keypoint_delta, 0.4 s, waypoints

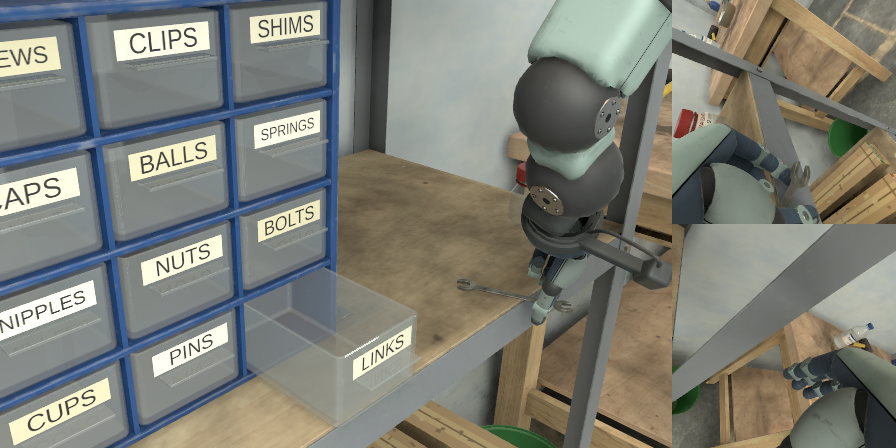R 426 117 735, 0 100 0, -1 0 100, 81, tips 13 -10 103, 18 89 104, 3 90 105, -11 90 102. L 212 342 580, -18 98 11, -52 1 -85, 11, tips 13 -22 105, 13 -56 105, 5 -36 62, -8 -34 55. Camera 339, 0 40 91, 100 -1 0

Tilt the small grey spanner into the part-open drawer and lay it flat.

R500500500500500500500500500 L500500500506500510494500491t500490500i500506500m500500500r500500500
